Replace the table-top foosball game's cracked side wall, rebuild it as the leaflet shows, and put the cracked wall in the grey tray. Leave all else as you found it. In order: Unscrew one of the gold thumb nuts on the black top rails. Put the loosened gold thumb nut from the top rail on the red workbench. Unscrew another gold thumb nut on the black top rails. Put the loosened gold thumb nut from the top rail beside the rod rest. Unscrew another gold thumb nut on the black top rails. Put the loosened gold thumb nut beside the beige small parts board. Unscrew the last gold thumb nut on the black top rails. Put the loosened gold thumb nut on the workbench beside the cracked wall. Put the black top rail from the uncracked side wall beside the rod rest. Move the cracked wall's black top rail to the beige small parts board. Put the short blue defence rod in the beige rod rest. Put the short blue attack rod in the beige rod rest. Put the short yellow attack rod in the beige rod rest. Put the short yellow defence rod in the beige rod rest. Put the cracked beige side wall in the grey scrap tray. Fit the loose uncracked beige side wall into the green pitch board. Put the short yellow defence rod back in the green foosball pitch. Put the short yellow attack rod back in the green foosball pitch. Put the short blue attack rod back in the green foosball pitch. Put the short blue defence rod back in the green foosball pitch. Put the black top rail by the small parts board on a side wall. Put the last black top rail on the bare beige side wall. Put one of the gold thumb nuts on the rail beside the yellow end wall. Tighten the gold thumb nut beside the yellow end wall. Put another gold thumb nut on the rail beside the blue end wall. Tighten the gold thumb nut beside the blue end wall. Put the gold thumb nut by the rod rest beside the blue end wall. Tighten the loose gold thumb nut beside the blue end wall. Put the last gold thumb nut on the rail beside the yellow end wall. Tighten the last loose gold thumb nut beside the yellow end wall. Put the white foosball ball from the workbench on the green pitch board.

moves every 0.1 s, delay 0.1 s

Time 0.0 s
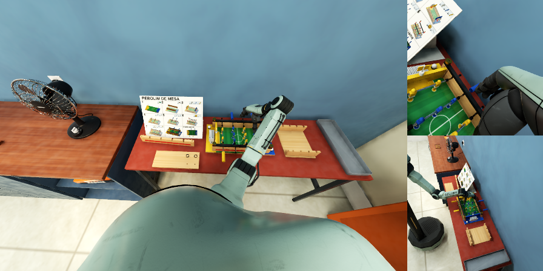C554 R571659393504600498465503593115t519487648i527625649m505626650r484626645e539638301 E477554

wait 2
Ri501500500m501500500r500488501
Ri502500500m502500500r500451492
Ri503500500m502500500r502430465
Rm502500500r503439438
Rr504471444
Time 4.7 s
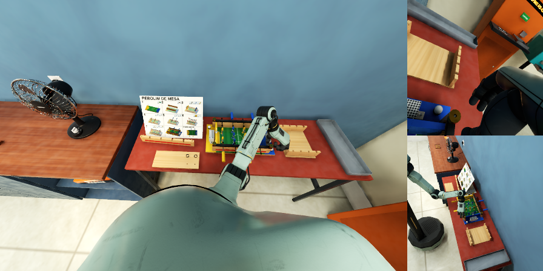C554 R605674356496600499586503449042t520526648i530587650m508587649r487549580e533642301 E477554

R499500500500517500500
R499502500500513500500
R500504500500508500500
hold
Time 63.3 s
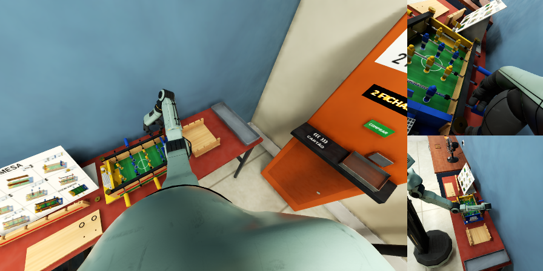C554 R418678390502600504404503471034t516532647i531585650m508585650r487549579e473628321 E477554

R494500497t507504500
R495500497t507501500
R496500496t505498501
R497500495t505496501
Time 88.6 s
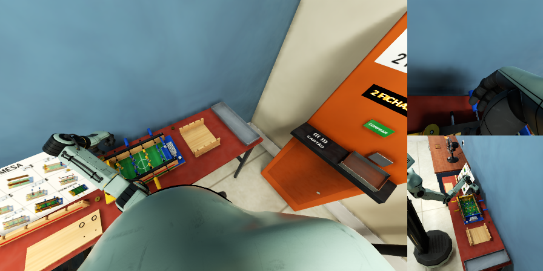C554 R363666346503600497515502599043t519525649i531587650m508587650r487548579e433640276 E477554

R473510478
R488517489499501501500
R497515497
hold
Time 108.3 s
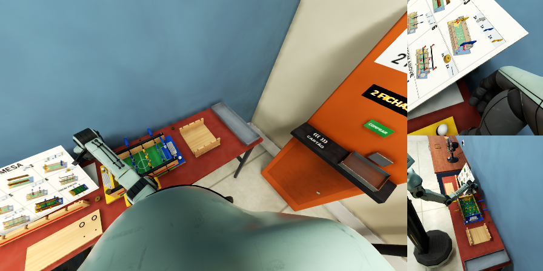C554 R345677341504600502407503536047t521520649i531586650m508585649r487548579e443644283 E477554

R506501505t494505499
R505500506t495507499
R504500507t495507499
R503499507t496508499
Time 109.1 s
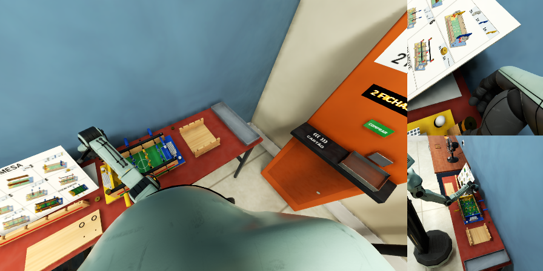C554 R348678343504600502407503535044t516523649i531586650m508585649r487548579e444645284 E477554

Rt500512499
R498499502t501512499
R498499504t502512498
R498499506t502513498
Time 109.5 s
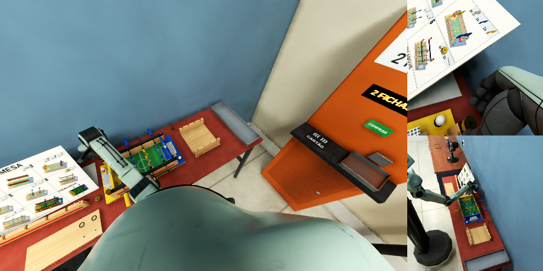C554 R348678344504600502407503535043t517523649i531586650m508585649r487548579e443644284 E477554

R497499507t502514498
R497499508
R496499507t502515497
R495499505t504514497
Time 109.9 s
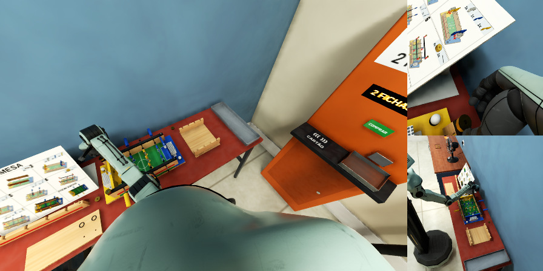C554 R347678346504600502406503535039t516527649i531586650m508585649r487548579e443643285 E477554

R494499503t505512498
R494498503t506509499
R494498502t507506499
R494499501t507502500
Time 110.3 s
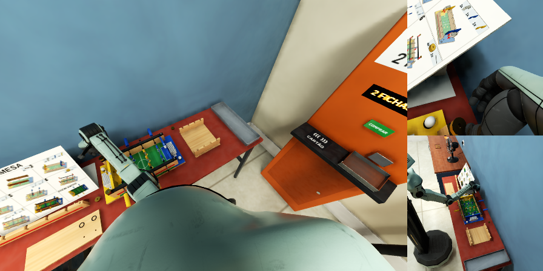C554 R346677348504600502406503535031t517535647i531586650m508585649r487548579e442641287 E477554

R494500500t506499500
R494500500t505497501
R494500499t504495501
R494501498t503494501
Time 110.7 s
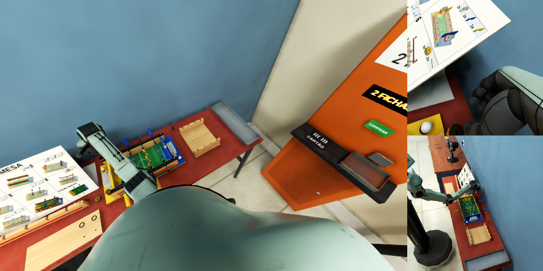C554 R343677349504600502406503535032t521535647i531586650m508585649r487548579e440639288 E477554

R495501497t502493501
R496501496t502493501
R496501495t503494502
R496501494t504494502
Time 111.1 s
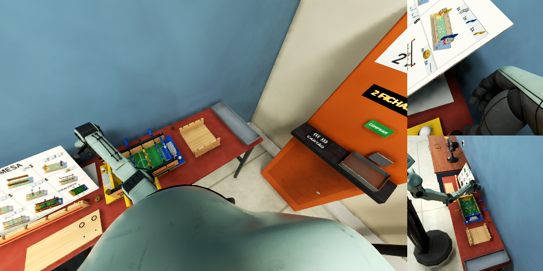C554 R341677348504600502406503535036t519530648i531586650m508585649r487548579e439638288 E477554

R497501493t504494502
R498502492
R500502492t504493501
R501502493
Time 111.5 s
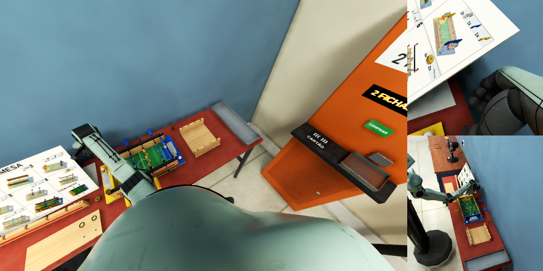C554 R340677346504600502406503535037t520529649i531586650m508585649r487548579e438638287 E477554

R501502493t503492500
R502502493
R503502493
R504502493t500492501
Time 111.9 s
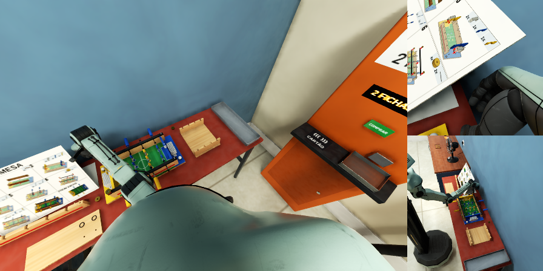C554 R339677343504600502406503535038t523529648i531586650m508585649r487548579e439640285 E477554

R504501493t499491501
R504500492t498491501
R503500492t497496500
R505500491t497500500
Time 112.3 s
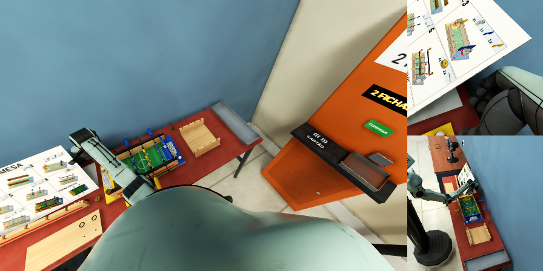C554 R341677340504600502406503535046t522520649i531586650m508585649r487548579e440642283 E477554

R510500493t498505499
R514500497t499506499
R516500501
R515500504
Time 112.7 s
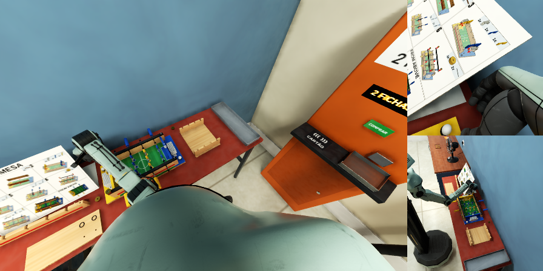C554 R346677338504600502407503535041t520525648i531586650m508585649r487548579e444646281 E477554

R509501503
hold
hold
R505502506
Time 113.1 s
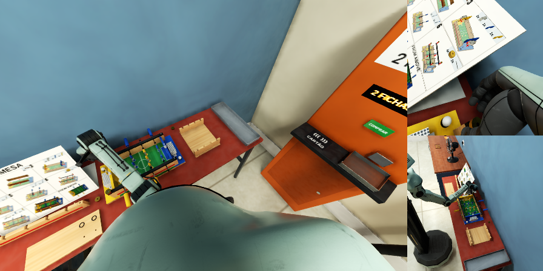C554 R348677339504600502406503535040t520526648i531586650m508585649r487548579e445647281 E477554

R510504511500502500500
R508503508500515500500
R502500502500528500500
R499499499500534500500
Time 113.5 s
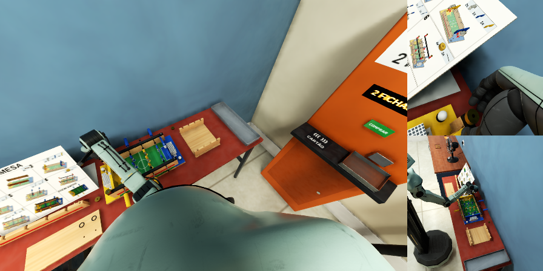C554 R352679342504600501413503549040t520526648i531586650m508585649r487548579e446648280 E477554

R499500499501536500500
R499500499501535500500
R500500500500535500500
R499499500501537500500
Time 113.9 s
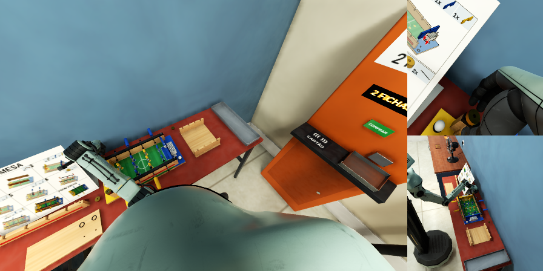C554 R354679342503600498456503590040t520526648i531586650m508585649r487548579e442648274 E477554

R499499499501537499500
R498499499500537499500
R498499500500536499500
R499499500501523499500t500503500i500496500m500496500
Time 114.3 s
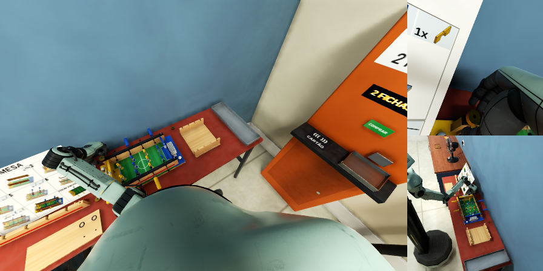C554 R355679341502600496511504599040t520526648i531586650m508585649r487548579e431640273 E477554

R500499499t500507500i500493500m500493500
Rt499510500i500490500m500490500
Rt499510500i500490500m500491500
R499499500t500508500i500496500m500496500
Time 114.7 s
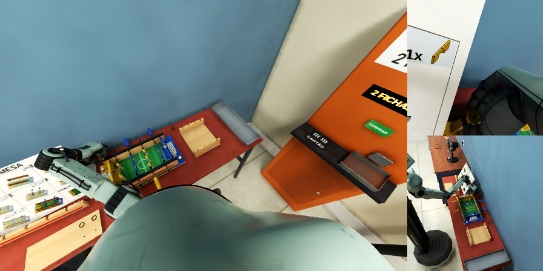C554 R355678341502600497518503598022t519535648i531576650m508576650r487548579e429638273 E477554

R499499500500498500500t500498500m500501500
R500500500500485500500t501503499i500499500m500498499r500500499
R501500500500471500500t501508497i499496499m500495498r500500497
R502500500500464500500t501514496i499494498m500493497r500500496
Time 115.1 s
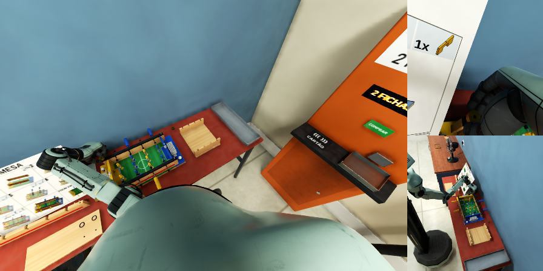C554 R354678341503600497495503600019t520536648i531574650m508575649r487548578e434642272 E477554

R501500500500463501500
R501500501500464501500t500513497i499494499m500492498r500500497
R501500501500464500500i499495499r500500497
R501499501500465500500r500500497
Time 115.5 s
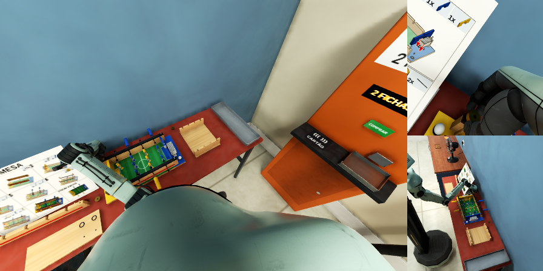C554 R353678342505600500443503582017t520537648i530572650m508574650r487548574e444649274 E477554

R501499501499466501500m499493497r500501497
R501500502499465501500r500501497
R501500502499465500500
R501499502499465500500r500501497
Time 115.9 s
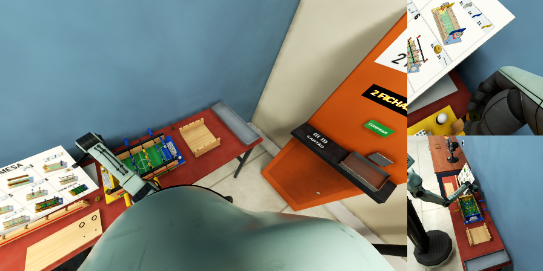C554 R351678342505600502409503542017t520537648i530572650m508574650r487549570e446647281 E477554

R500500503499465501500
R500500503499464501500
R500499503500464500500r500502499
R500499503500465500500
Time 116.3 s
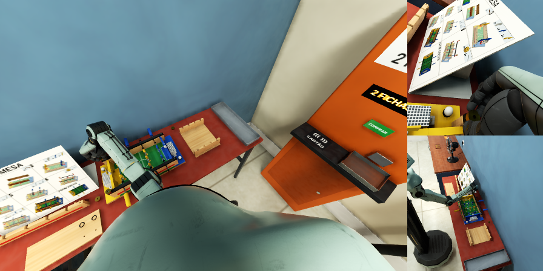C554 R350678341503600504400503495017t521537648i530572650m508574649r487550568e444642289 E477554

R500499503499467500500
R500499503499473500500
R499499503499479500500t498513496
R499499502500482500500
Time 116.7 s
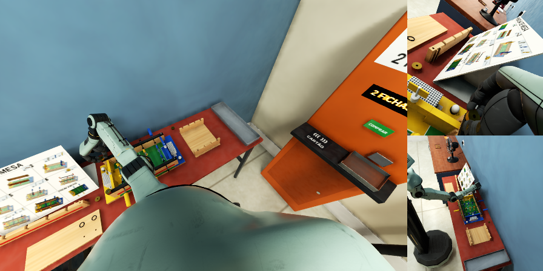C554 R349678340501600504414503449017t521537648i530573650m508574649r487552568e436627300 E477554

R499499503500482500500
R499499502500483500500
R499498502500490500500t497512496
R499496502
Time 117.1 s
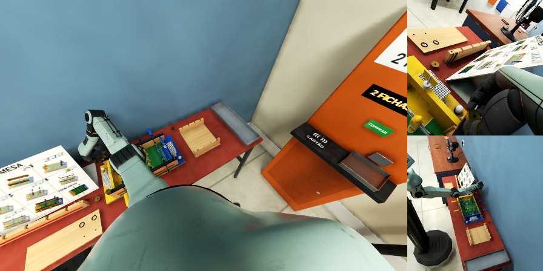C554 R349678339500600505428503431017t521538648i530573650m508574650r487552568e431615305 E477554

R499495502
R499495502500500500500
R499496502
hold
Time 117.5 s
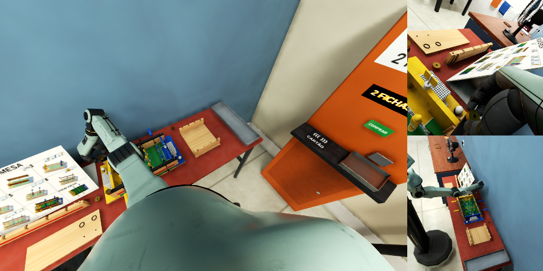C554 R349677339501600504429503430017t520538648i530573650m508575650r487552568e431615305 E477554

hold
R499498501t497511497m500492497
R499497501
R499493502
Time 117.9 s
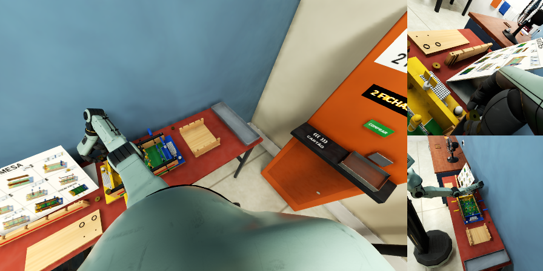C554 R349676339501600504428503430017t519538648i530573650m508575650r487552568e431615305 E477554

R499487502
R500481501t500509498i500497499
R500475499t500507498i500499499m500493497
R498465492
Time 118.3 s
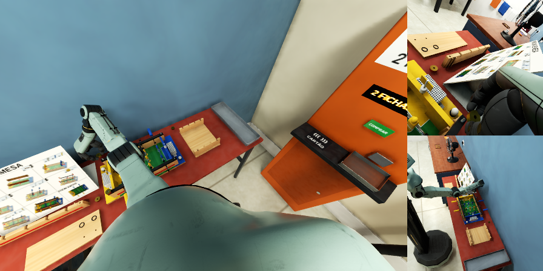C554 R349668340500600505428503430018t517537648i530572649m508575650r487552568e431615305 E477554

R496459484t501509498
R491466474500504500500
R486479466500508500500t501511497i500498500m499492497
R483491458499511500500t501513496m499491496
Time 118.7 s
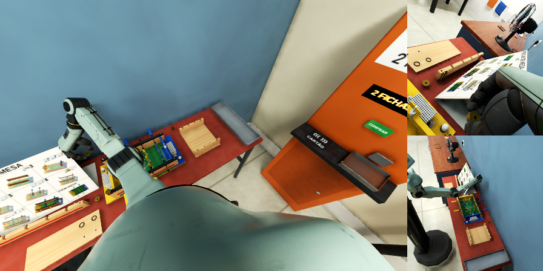C554 R346655332500600505425503434017t518537648i530572649m509575650r487552568e430618302 E477554

R481498453499512500500
R481501451499512500500t501513497i499496499m500490496
R482501452499511500500
R482500453500511500500
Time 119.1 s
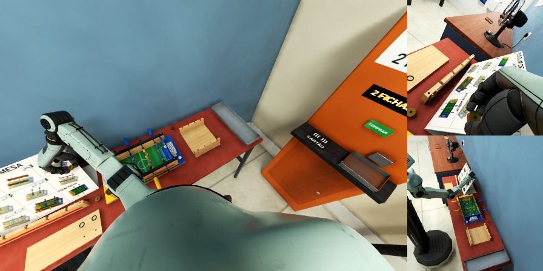C554 R337654309501600504414503450017t518537648i530571649m508575650r487552568e429631286 E477554

R481500452500511500500
R480501452500511500500
R480501451500511500500
R480500452500511501500
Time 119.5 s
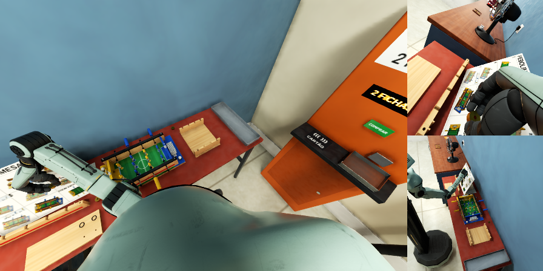C554 R329654288502600504406504465017t518537648i530571649m509575650r487552568e427637272 E477554

R480499451500511501500
R481500451499511500500t502514496i500497499m499489496
R481500450500511500500
R481499449500511501500
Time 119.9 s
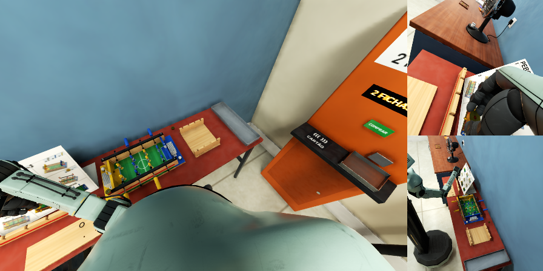C554 R320654267503600504402504482016t519537648i531571649m508575650r487552568e425638259 E477554

R482499449500511501500
R482499451500511501500
R482499452500511501500
R482499452500511500500
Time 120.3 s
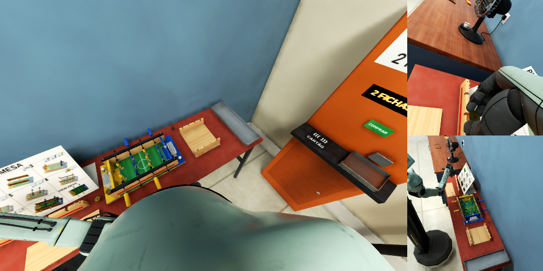C554 R312654245503600503400503500016t520537648i531571649m508574650r487552568e421636246 E477554

R482501452500511500500
R481502452501511501500
R482506453501512501500
R484516459500510501500
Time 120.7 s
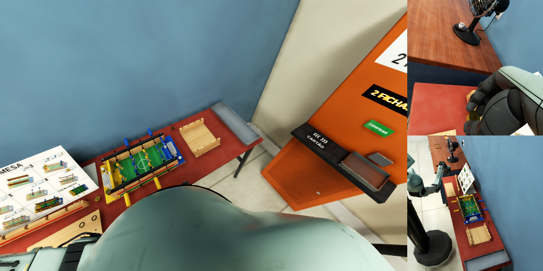C554 R305655224504600503402503518016t520537648i531571649m508574650r487552568e416630232 E477554

R487528467500507501500
R492541479
R497549490
R499554497
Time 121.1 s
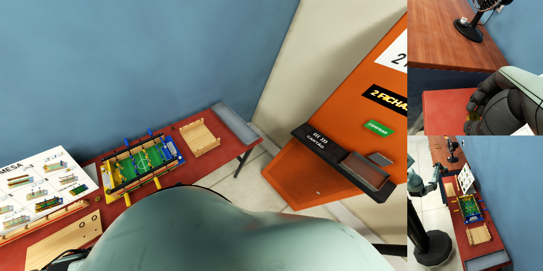C554 R301669214504600503403503524016t520537648i531571649m508574650r487552568e415628226 E477554

R499553500
R499549502
R499545502
R500534502
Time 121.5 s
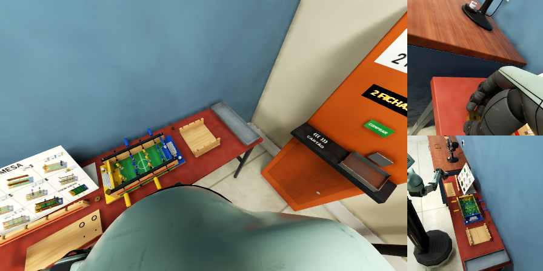C554 R300693214504600503403503524016t520537648i531571649m508574650r487552568e416628226 E477554

R500524501
R500515501
R500509501t500510497i500498499m499492496
R500504501500501500500t500503499i500499500m500497499
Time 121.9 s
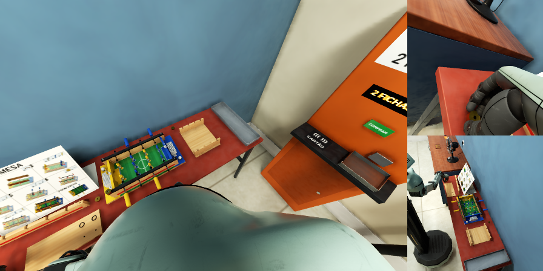C554 R300701214503600503403503524016t520537648i531571649m508574650r487552568e414626226 E477554

Rt501500500i500501500m500501500
R501502501t500499500
Ri500501500m500501500
Rt500499500i500501500m500501500
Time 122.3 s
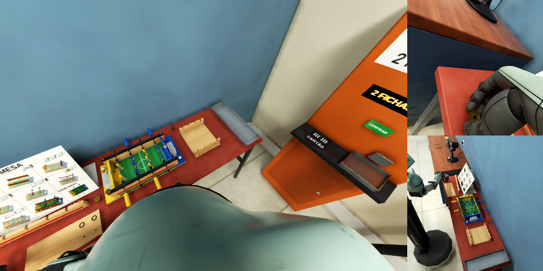C554 R300701214503600503403503525019t520536648i531572649m508576650r487552568e414626226 E477554

Rt500496500i500503500m500503500
Rt499492500i500510500m500508500r500499503
Rt499487500i500512500m500511499r500499506
Rt499487501i500509501m500511500r500499506
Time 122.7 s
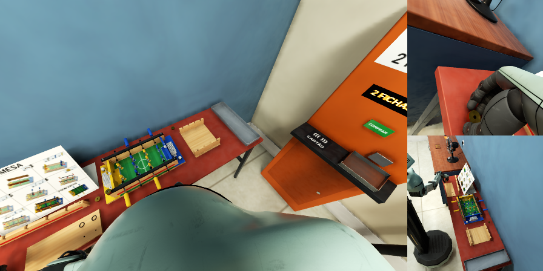C554 R300701214504600503403503525032t520531648i531581649m508583650r487551570e414626226 E477554

Rt500489501m500506500r500499506
R501501501m500500501r500498505
R501498501i500502500m500497500r500498505
R501494500t500501500m500499500
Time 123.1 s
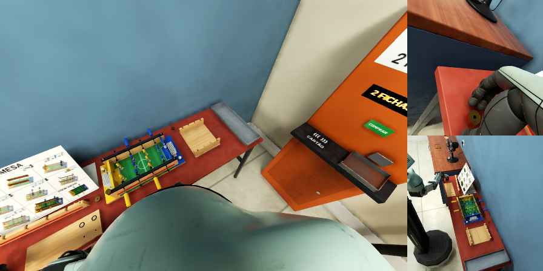C554 R300701214504600503403503525046t519521649i531585650m508588650r487549577e414626226 E477554

R501490500t500503500i499500500m500499500
R501489501t500510499i499496499m500497499r500500499
R501492501t500502500i500499500m500499500r500500501
R500497500t500501500
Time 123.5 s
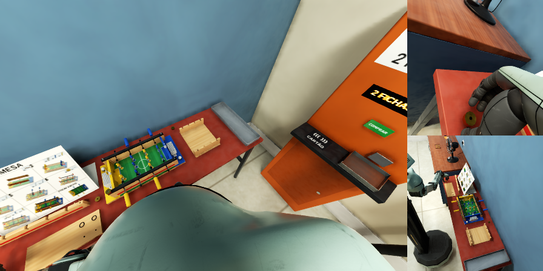C554 R300697214503600503403503525038t520527648i530583649m508585649r487548579e416628226 E477554

Rt500500501
Rt500501500i500501500
R500499500i500501500
R500496500
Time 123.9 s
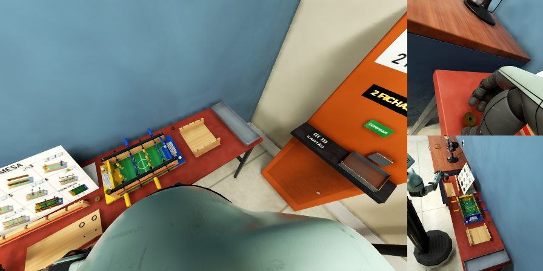C554 R300697214504600503403503525040t520527649i531585650m508586650r487548580e416628226 E477554

R500491500e501492501
R500485500e500484501
R500478500e501481501
R501476501e502483501
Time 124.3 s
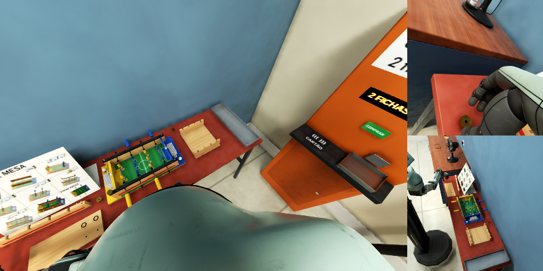C554 R300695214504600503403503525040t520527649i531585650m508586650r487548580e416628226 E477554

R501478501e501482501
R500480500e500480500
R500481500e500480500
R500480500e500481500
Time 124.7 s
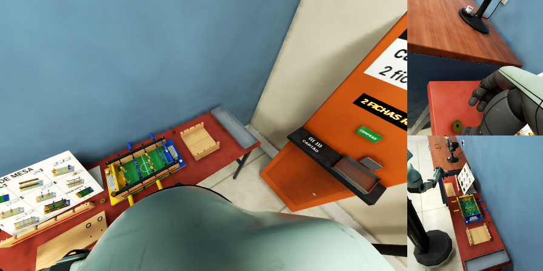C554 R300695214504600503403503524040t520527649i531585650m508586650r487548580e416629226 E477554

R500482500e500481500
R500482500e500481500
R500483500e500481500
R500481500e501482500
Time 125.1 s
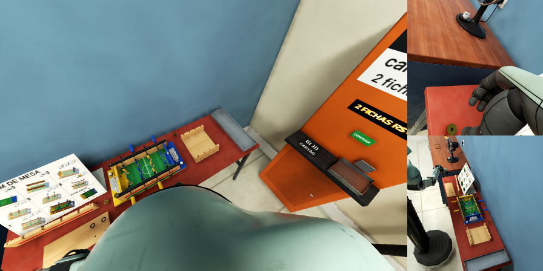C554 R300695214504600503403503525040t520527649i531585650m508586650r487548580e416628226 E477554

R500482500e501482500
R500482500e500482500
R501482500e501482500
R500483500e500481500
